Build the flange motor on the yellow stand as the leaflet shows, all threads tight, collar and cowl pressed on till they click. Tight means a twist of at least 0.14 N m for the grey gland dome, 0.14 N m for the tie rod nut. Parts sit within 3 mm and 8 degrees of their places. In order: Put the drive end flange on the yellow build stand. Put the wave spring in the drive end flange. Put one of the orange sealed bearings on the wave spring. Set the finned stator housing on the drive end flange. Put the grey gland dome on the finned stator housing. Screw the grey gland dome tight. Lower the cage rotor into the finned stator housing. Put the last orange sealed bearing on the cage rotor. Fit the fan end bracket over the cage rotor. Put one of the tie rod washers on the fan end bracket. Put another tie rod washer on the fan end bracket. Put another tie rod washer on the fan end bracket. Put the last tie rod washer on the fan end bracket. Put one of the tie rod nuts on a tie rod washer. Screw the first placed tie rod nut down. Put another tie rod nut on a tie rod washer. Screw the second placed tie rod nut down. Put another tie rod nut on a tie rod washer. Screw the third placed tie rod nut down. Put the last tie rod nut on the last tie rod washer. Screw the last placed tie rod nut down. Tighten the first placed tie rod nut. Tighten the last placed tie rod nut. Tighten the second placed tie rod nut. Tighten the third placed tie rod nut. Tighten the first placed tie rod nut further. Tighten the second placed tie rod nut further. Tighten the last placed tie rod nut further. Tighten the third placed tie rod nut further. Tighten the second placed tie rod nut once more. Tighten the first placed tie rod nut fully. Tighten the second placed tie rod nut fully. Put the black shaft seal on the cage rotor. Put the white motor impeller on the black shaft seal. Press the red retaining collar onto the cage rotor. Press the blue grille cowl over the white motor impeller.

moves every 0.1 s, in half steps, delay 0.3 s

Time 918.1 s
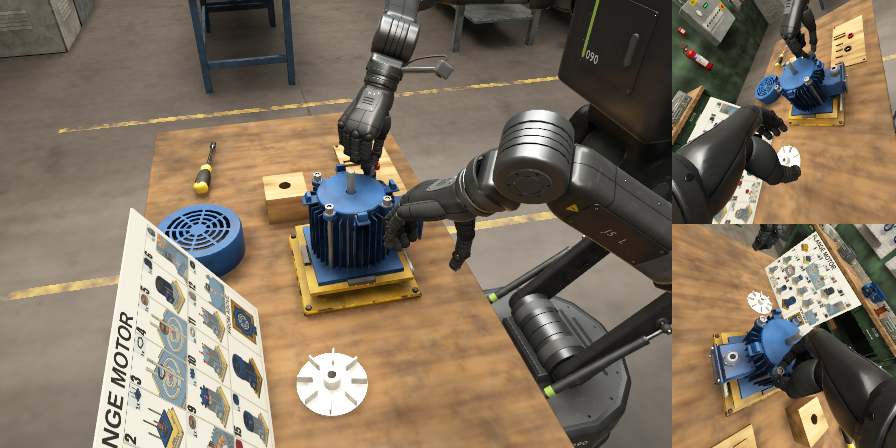C539 R514626443504600501450503414002t515534624i516558626m506544574r490541565l479539559e543572541 L531611375498600503572504431060t515490625i521416626m504416625r487415622l472413609e613601347

Rt500504499i500494498m500499499r500500499l500500499
R501498502498504501500t501509498i502490497m500500497r500500497l500500497
R501500502500506500500t500504500i501495500m500499500r500500501l500500501
R502504503500508500500i500501501r500500501l500500501
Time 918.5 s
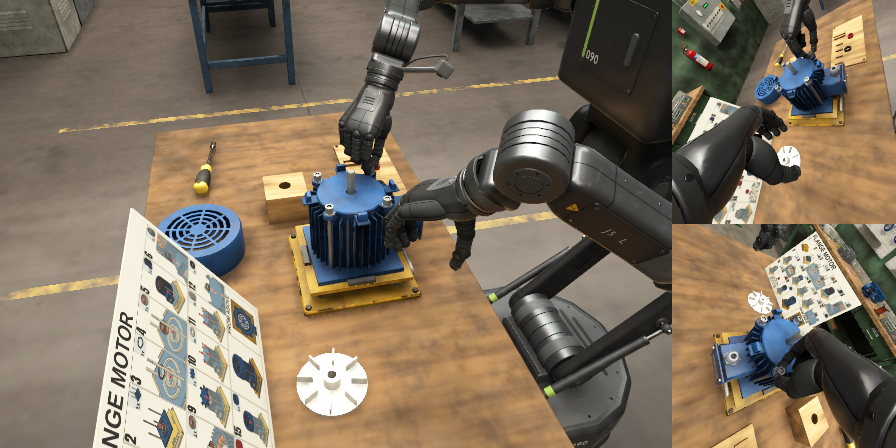C539 R514626443504600501450503413002t515534624i516559625m506544574r490541566l479539559e543572541 L531611375498600503572504431060t515490625i521416626m504416625r487415622l472413609e613601347

R500512504502508499500i500498499
Rt501506498i501494497m500500498r500500498l501501498
Ri501492497m500500497r500500497
Rt501507498m500500497l501500497
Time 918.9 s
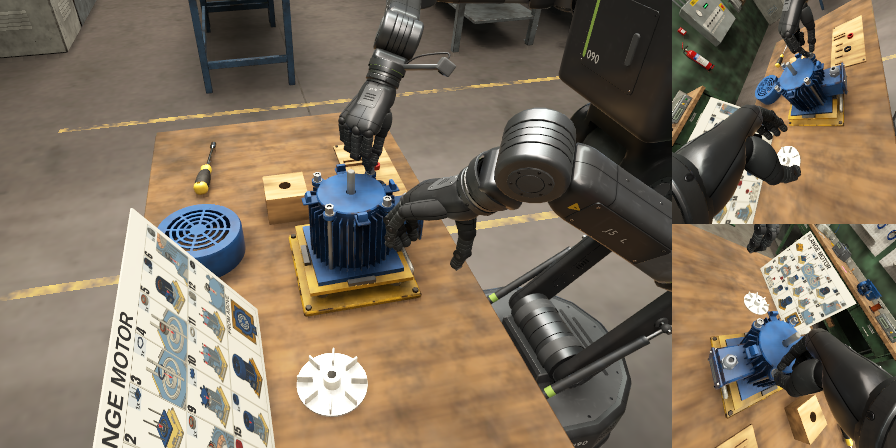C539 R514624442503600500446502416000t515537624i516556626m506543574r490540566l478539559e543571541 L532611375497600503572504431060t515490625i521416626m504416625r487415622l472413609e613601347

Rt499495502i499506502m500500502r500500502l500499502
Rt500499501i500502501m500500502l500499502
R503516505t500504499i500496499m500500499r499500500l500501500
Rt500500501i500500501m499500500r499500501l500500501
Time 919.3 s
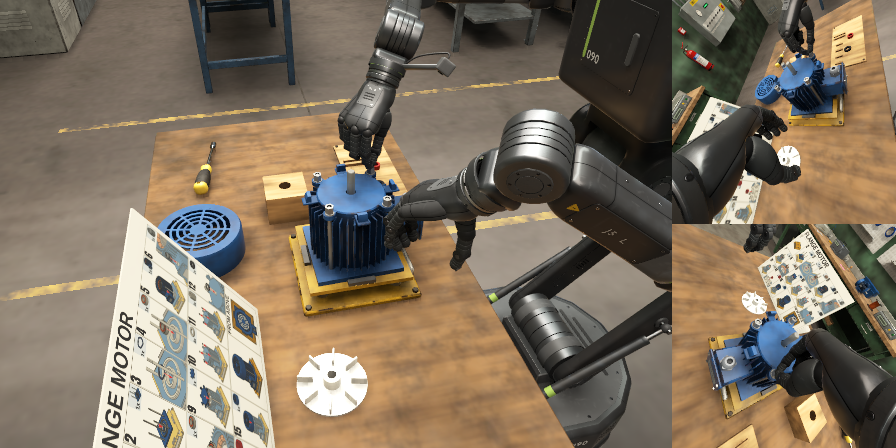C539 R514624442503600500445502416000t516540623i517552624m507544572r491540563l479539557e543571541 L532611375497600503572504431060t515490625i521416626m504416625r487415622l472413609e613601347

Rt500502501i500499501
Ri500499501r500500501
R502514503t500492500i499507500m500500501l501500500
R502508503t500488500i499512500
R502502503
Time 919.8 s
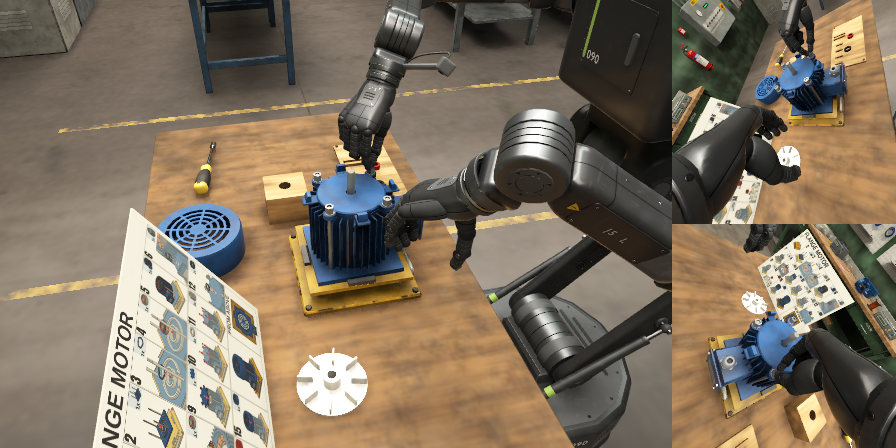C539 R514624442503600500445502416000t515540624i516555625m506544573r490540566l478539559e543571541 L532611375497600503572504431060t515490625i521416626m504416625r487415622l472413609e613601347

R499488503t500493500i499507500
R502484503
R504486502t500499500
R501490502
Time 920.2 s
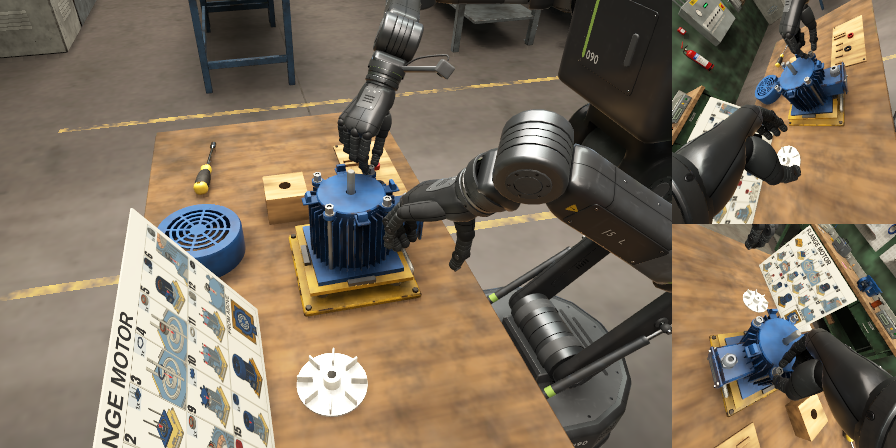C539 R514625443504600501445503416009t515530624i516564626m506544574r490540566l479539560e543572541 L531611375498600503572504431060t515490625i521416626m504416625r487415622l472413609e613602347

R501494502
hold
hold
hold
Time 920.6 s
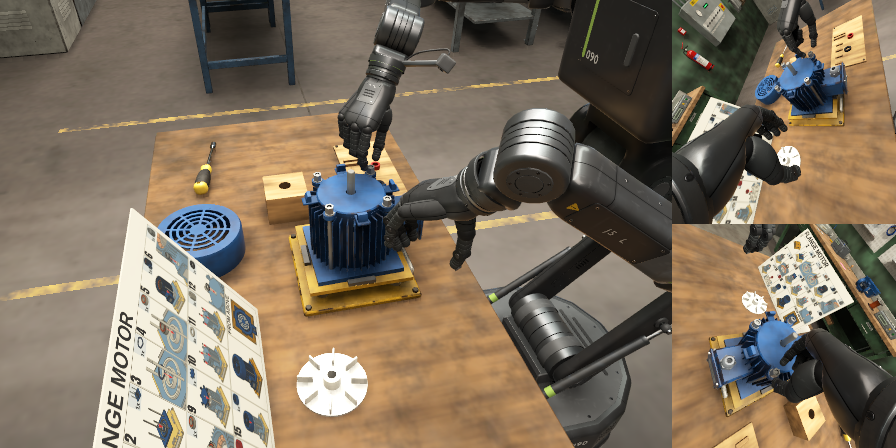C539 R514622443504600501445503416012t515527624i515566625m506544574r490540566l479539560e543570541 L531611375497600503572504431060t515490625i521416626m504416625r487415622l472413609e613601347

hold
R502482503498492501500
R503466505498484501500
R503458505500482500500
R504466502500486500500
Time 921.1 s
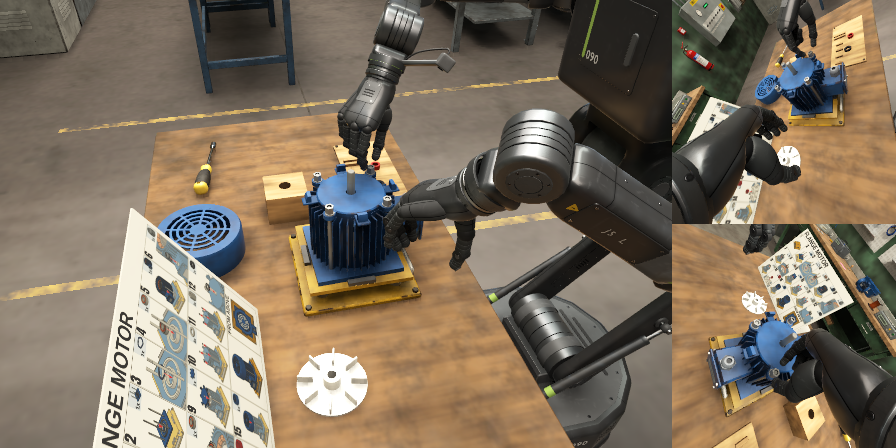C539 R514622443504600501445503416012t515527624i515566625m506544574r490540566l479539560e543570541 L531611375497600503572504431060t515490625i521416626m504416625r487415622l472413609e613601347

R503478501500492500500
R501492502500496500500
hold
hold
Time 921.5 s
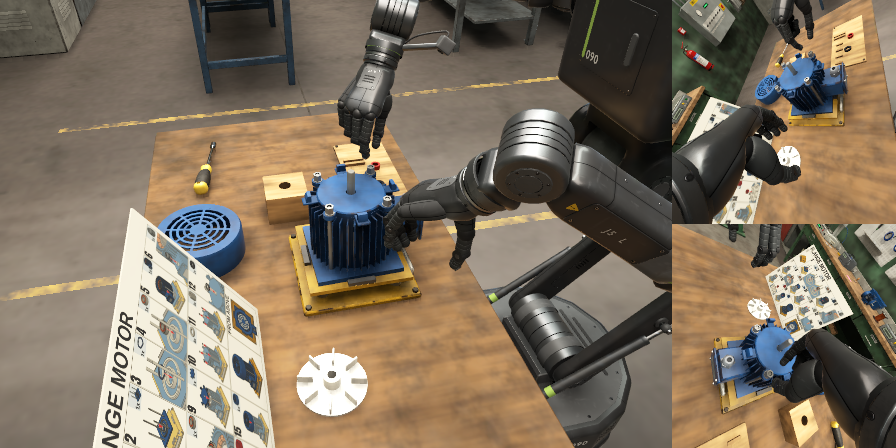C539 R514616443503600501454502411012t515527624i515566625m506544574r490540566l479539560e543568542 L531611375497600503572504431060t515490625i521416626m504416625r487415622l472413609e613601347

hold
Rt499496501i499506501
Rt499484502i499519502
Rt500471501i500531500
Rt501467498i501530498
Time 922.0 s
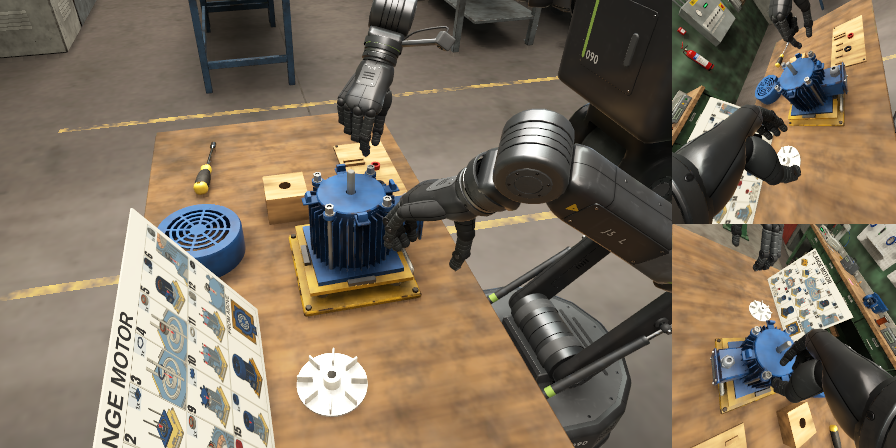C539 R514615443503600501456503410014t515527624i515567626m506544574r490540566l479539560e543568542 L531611375498600503572504431060t515490625i521416626m504416625r487415622l472413609e613601347

Rt501475496i501521496
Rt500486497
hold
Ri500504499
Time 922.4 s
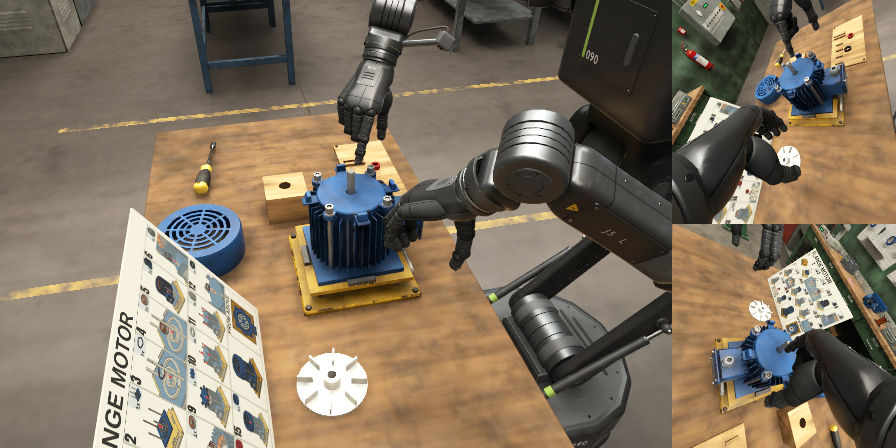C539 R514615443503600501456503410060t515497625i515599626m506544574r490540566l479539560e543568542 L531611375497600503572504431060t515490625i521416626m504416625r487415622l472413609e613601347

hold
hold
R502498503501500502500t500503501i500496501
R501498502502500503500t500508501i500490501
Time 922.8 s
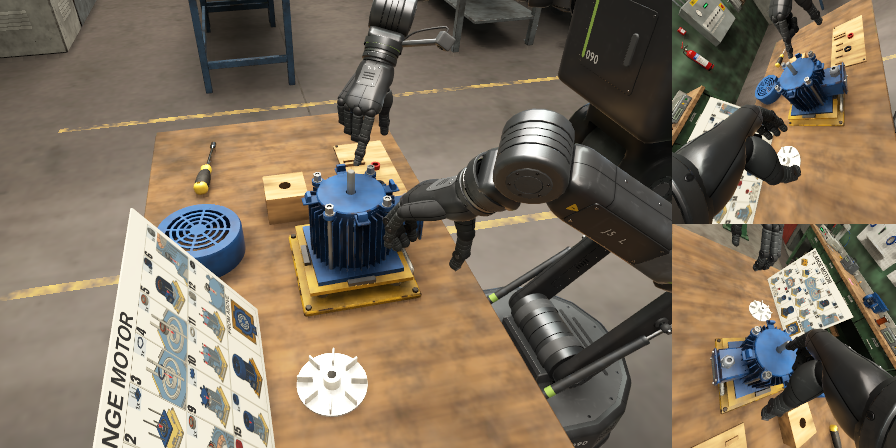C539 R514615443503600501456503410071t515487623i515603625m506544574r490540566l479539560e543568542 L531611375497600503572504431060t515490625i521416626m504416625r487415622l472413609e613601347

R501496502503500505500t500512502i500488501
R502498503501500506500t500511501i500491499
R502498503502500508500t500510499i499491491
R502500503504500507500t500510492i500489484
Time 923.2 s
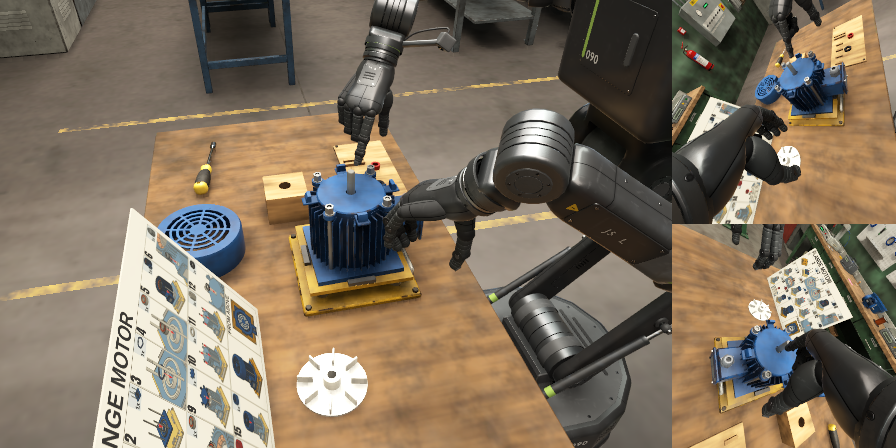C539 R514615443502600502456503410062t515493624i515596626m506544574r490540566l479539560e543568542 L531611375498600503572504431060t515490625i521416626m504416625r487415622l472413609e613601347

R501506502505500509500t500511487i501490484e499490494
R501516502505500509500t501510484i502491490
R501532502504500507500t501510488i501490496
R501548502502500503500t501512494i501490499
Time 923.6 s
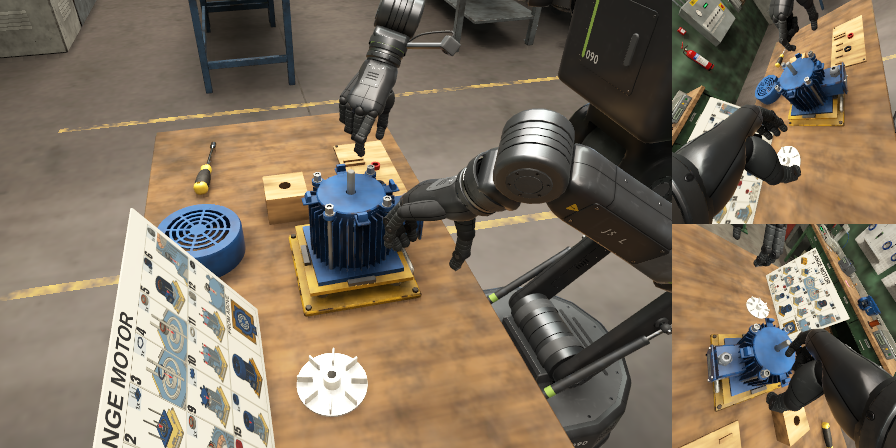C539 R514615443497600505456503410040t515507621i515581614m506544574r490540566l479539560e543567542 L531611375498600503572504431060t515490625i521416626m504416625r487415622l472413609e613601347

R501550502t501510498i501495500
R500544504t501510499i500495500
R500524504t500499499i500498499
R502508503t500504497i501491496m500500497r500500498l500501498
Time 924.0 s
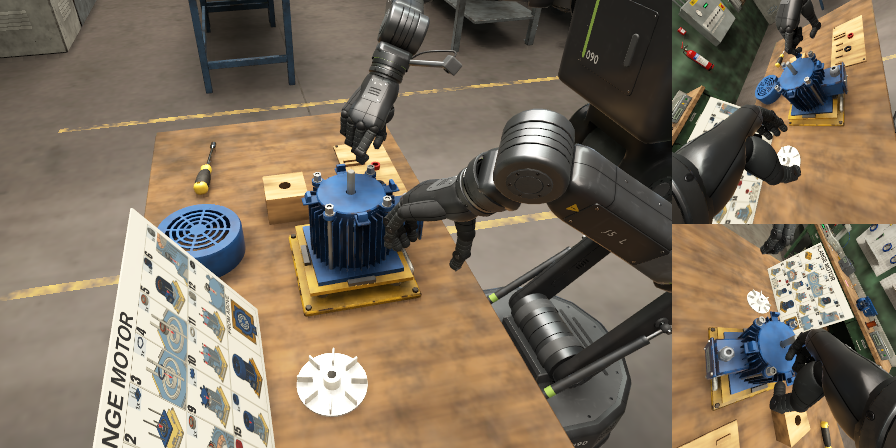C539 R513624443493600507456503410018t516523607i517568608m506544574r490540566l479539560e543570541 L531611375498600503572504431060t515490625i521416626m504416625r487415622l472413609e613602347

Rt500497500i500498500m500499500r500500501l500501500
Rt501502501m500500501r500500501l500500501
Rt501500501i500500501r500500501
Rt501509498i502492497m500500498r500500498l500500498
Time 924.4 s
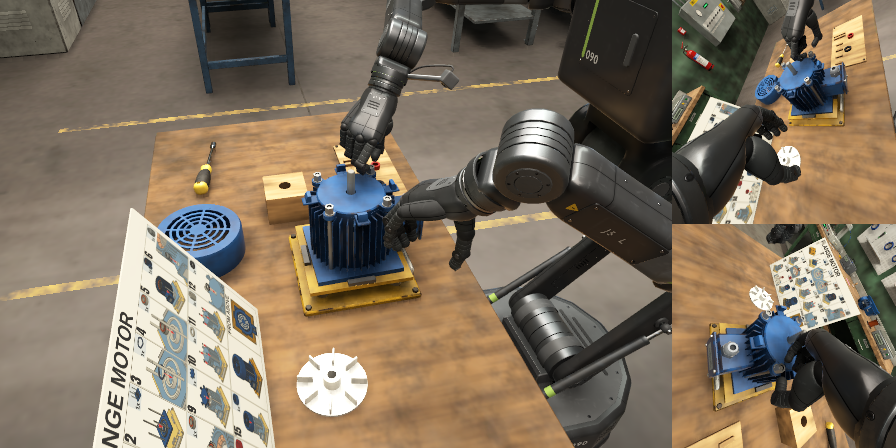C539 R513628444493600507456503410012t517526605i518563606m506544573r490540565l479539559e543572541 L531611375497600503572504431060t515490625i521416626m504416625r487415622l472413609e613602347

Rt500501500i500501500m500500501r500500499l501500500
Rt500501501m500500501r500500501
R501496502m500500501r500500501l500500501
Ri499502501
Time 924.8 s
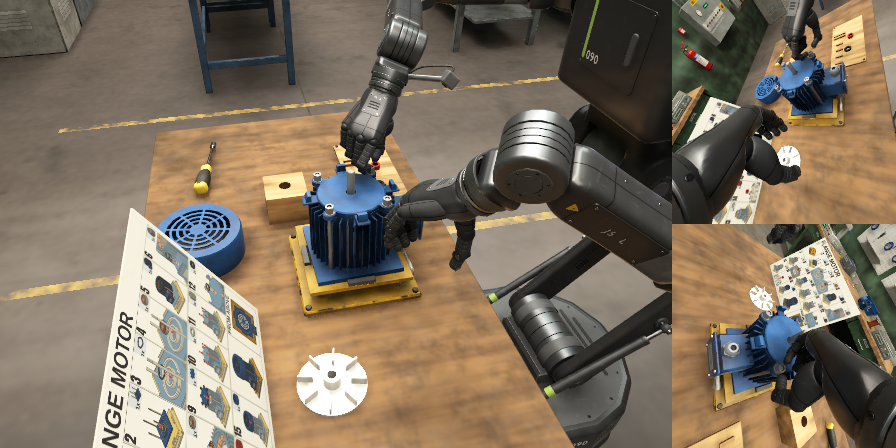C539 R513628444493600507456503410006t518530605i519560606m506543573r490540565l478539559e543572541 L531611375498600503572504431060t515490625i521416626m504416625r487415622l472413609e613602347

hold
hold
hold
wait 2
R501508502
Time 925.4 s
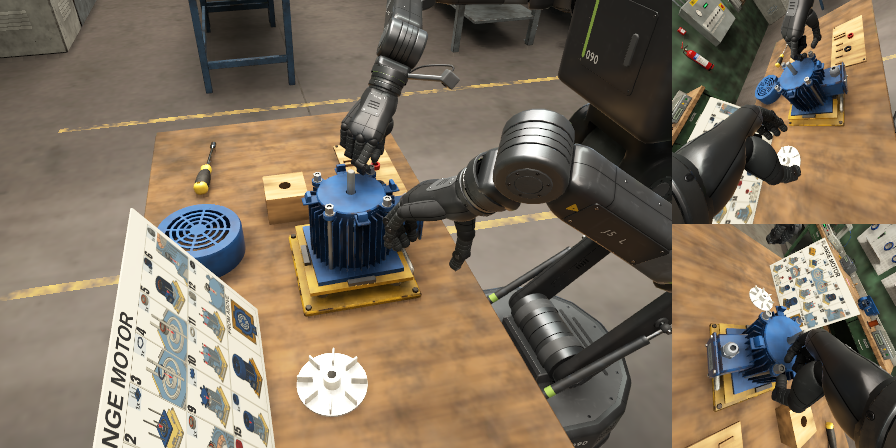C539 R513627443493600507456503410010t518529607i517565608m506543574r490540566l478539560e543572541 L531611375498600503572504431060t515490625i521416626m504416625r487415622l472413609e613602347

R501516502500502500500
R504514502500504500500
R504504502500504500500
R504500502500504500500
R501498502
hold
